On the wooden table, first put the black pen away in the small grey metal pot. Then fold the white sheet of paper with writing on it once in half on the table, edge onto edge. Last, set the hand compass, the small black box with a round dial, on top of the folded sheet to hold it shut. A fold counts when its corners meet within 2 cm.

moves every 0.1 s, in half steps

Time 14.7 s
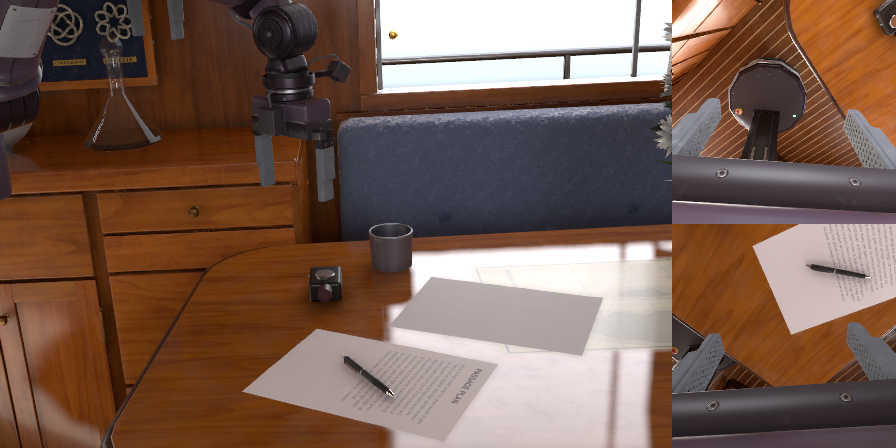C519 R481578531500600500570500429110e421491487 L419533620500600500571500429110e331470613

R496498499 L496498499
R498500501500498500500
R504504501500494500500
R515512501501486497500e519516500
R524522502503476497500e528530497 L498500501
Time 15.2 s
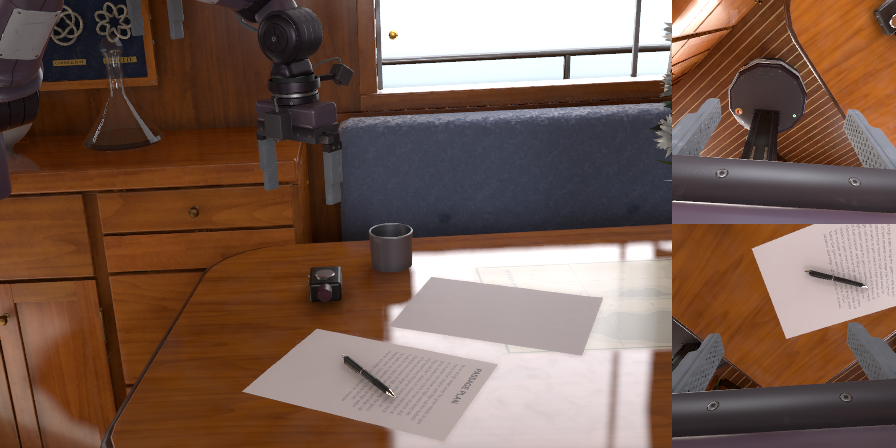C519 R483581531500600501576500435110e423492487 L419533620500600500571500429110e331470613

R532534500503466497500e535538499
R539542495503460497500e540546499
R541552490501456497500e541554497
R539560485501456496500e540562495
R537566477499456496500e535566492
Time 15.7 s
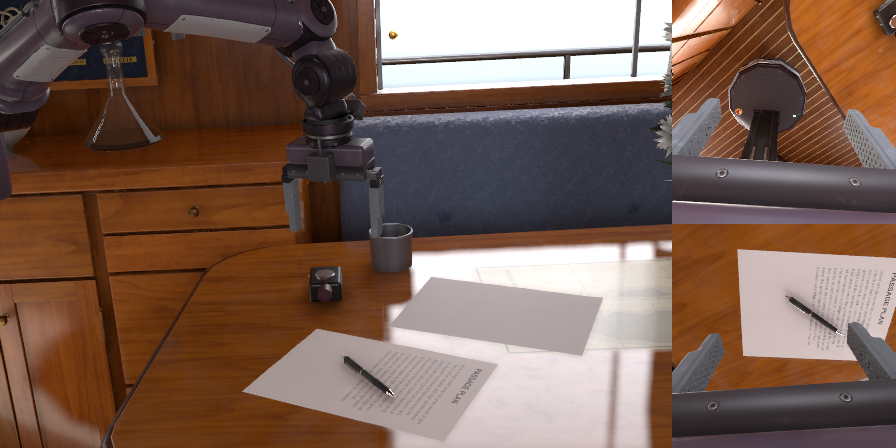C519 R494593529502600503594500465110e433506485 L420533620500600500571500429110e331470613

R530568469497458499500e530564494
R521570461497460499500e523562492
R514566459497464499500e516556492
R508556461496472501500e511546494
R502542468496480501500e510538499
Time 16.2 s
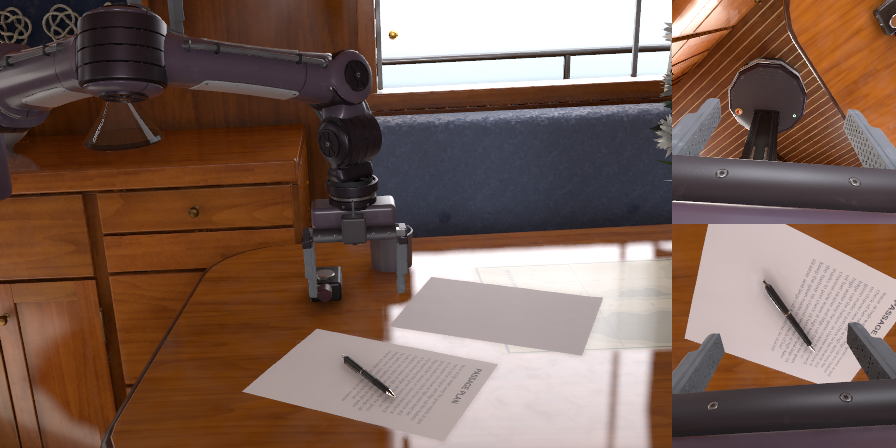C519 R500612519500600501600500500110e438522483 L420533620500600500571500429110e331470613

R498528475498486501500e506526498
R496514487500492500500e502510499
Re503506501
R496496499
hold
hold
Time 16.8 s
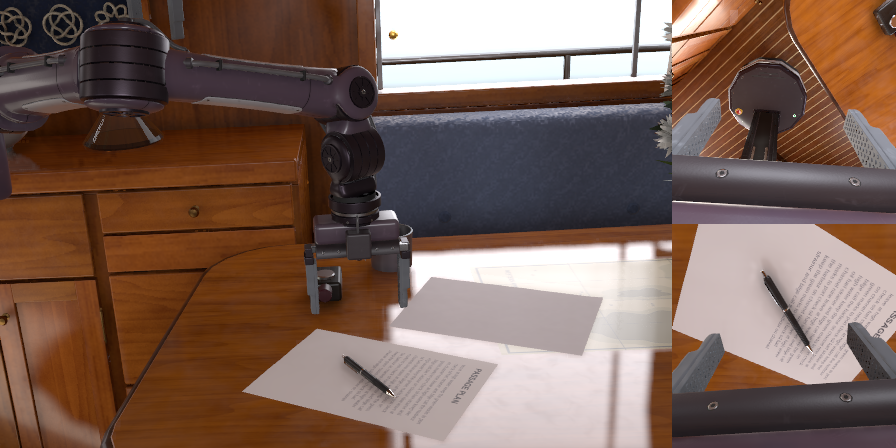C519 R501617516500600501600500507110e439526482 L420533620500600500571500429110e331470613

hold
R495514497499490498460e506488511
R493530498499478498460e507482515
R493540498500472500460
R496546499500470500500
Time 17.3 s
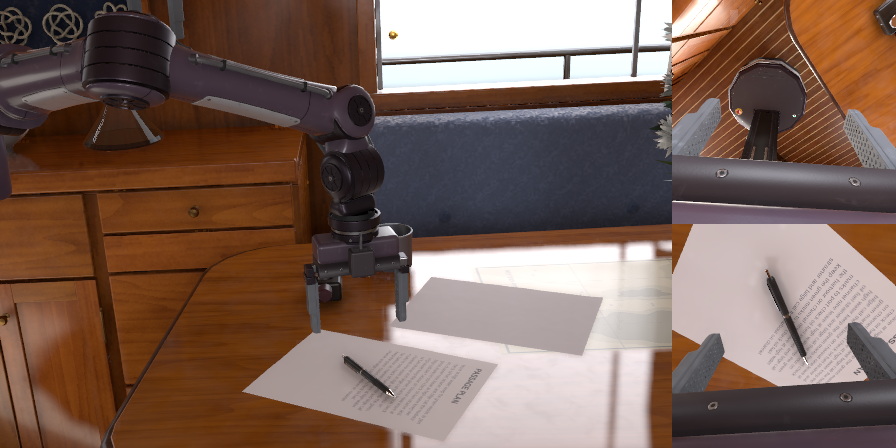C519 R500624516500600500597500524110e440524484 L420533620500600500571500429110e331470613

R497550499500468500500
R496548499500468500460
R496542499502472499460
R496536499501476497460
R496526499499486498472
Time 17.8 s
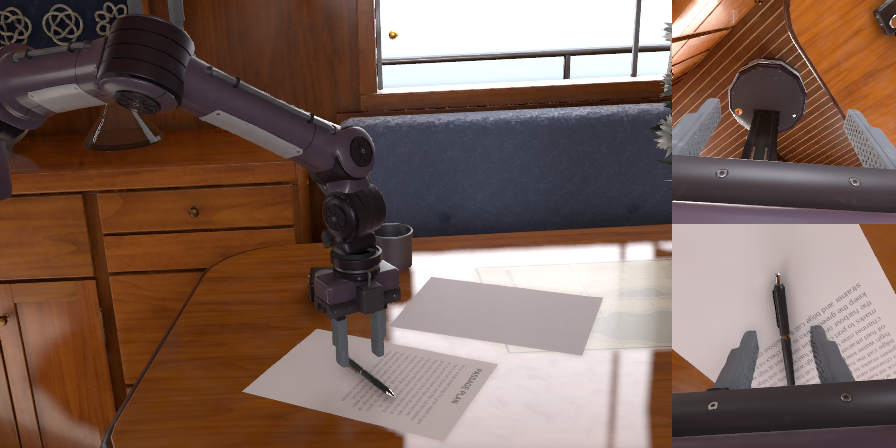C519 R500636516500600500588500547046e443526488 L420533620500600500571500429110e331470613

R496518499500494500500
R498514501
R497514499
R496514499
R496514499
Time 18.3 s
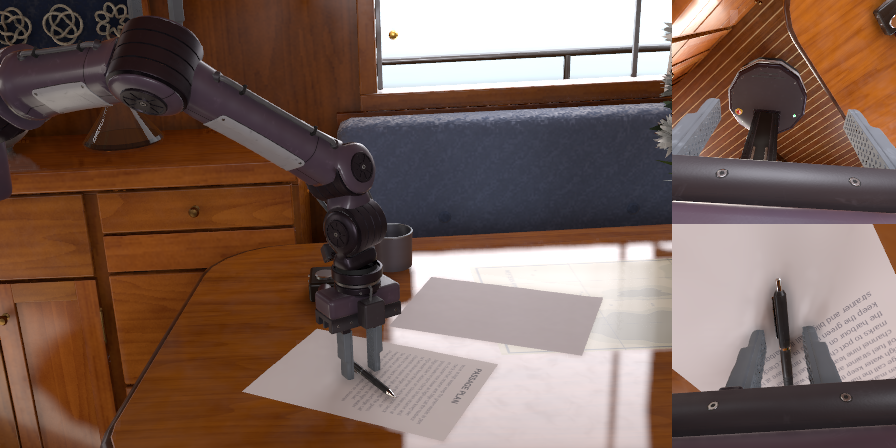C519 R500642516499600500587500550032e445527490 L420533620500600500571500429110e331470613

hold
hold
hold
hold
R495502497
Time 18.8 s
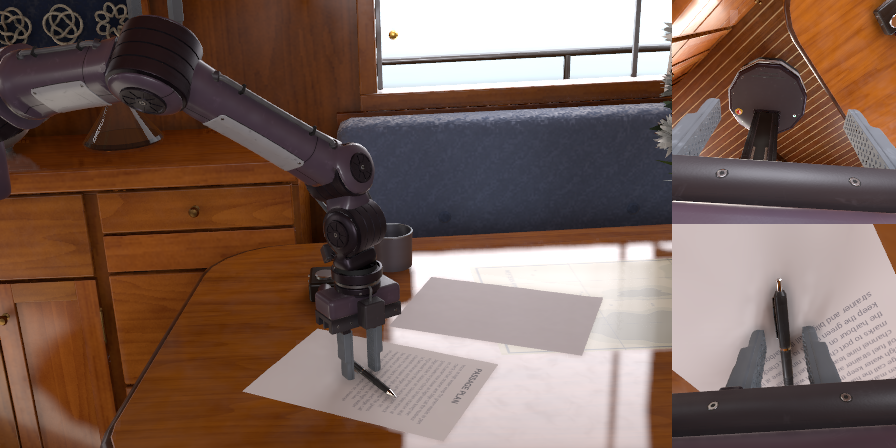C519 R500642516500600500587500550032e445527491 L419533620500600500571500429110e331470613

R495500497500500500490
R495500497500500500490
R496500499500500500490
hold
L496498499
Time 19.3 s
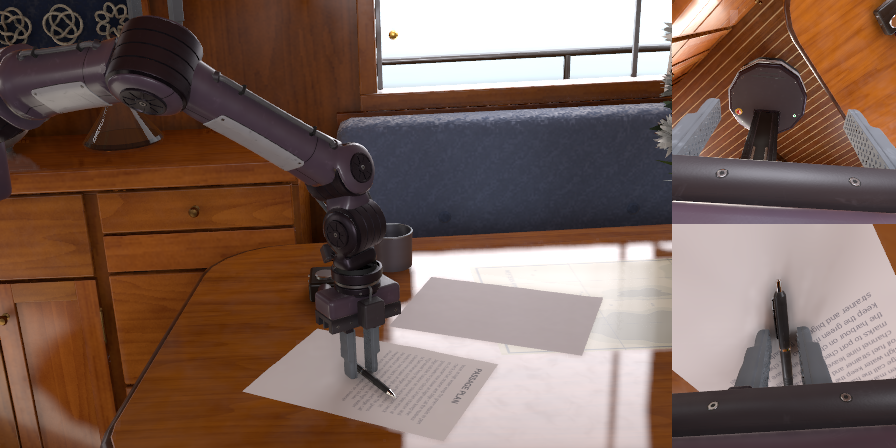C519 R500642516500600500587500550023e445527491 L419533620500600500571500429110e331470613

R497500497500500500490
R497500497500502500490
R495500497500502500490
hold
hold
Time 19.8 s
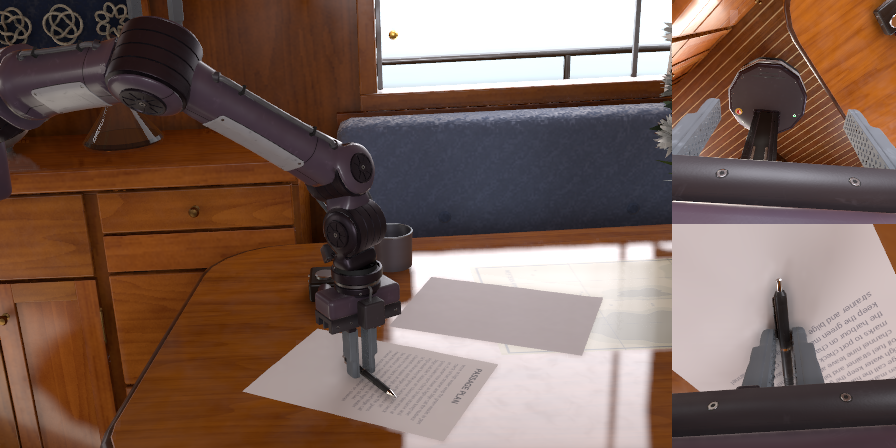C519 R500642516500600500587500550015e445527490 L419533620500600500571500429110e331470613

R496500499500500500493
R496500499500500500493
R496496499500500500494
R496476501500502500494
R499452509503504497494
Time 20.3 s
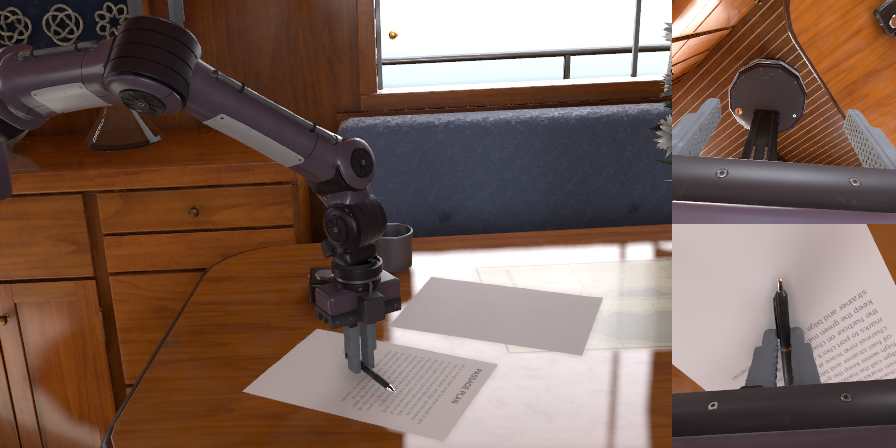C519 R501639517500600500587500549011e444526490 L420533620500600500571500429110e331470613

R501442529511512494500
R506446549516522492500
R507454559520526491500
R510460560521526489500
R510464560521526489500e488512483
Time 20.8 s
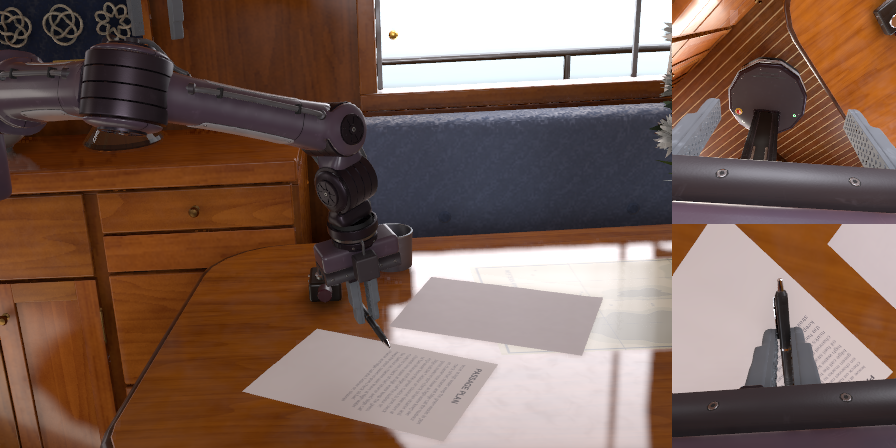C519 R504626531511598517595485528011e439531481 L419533620500600500571500429110e331470613

R508466561522526490500e494494494
R507470559520526491500
R508474561521526489500
R508476561521528489500
R512476559521528489500
